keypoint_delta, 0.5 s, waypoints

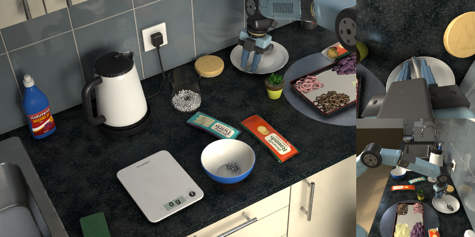R 146 1211 1592, -18 98 -7, -82 -11 56, 28. Camera 1245, -5 67 74, 100 8 0

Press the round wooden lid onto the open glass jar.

R488464495511503477482498533
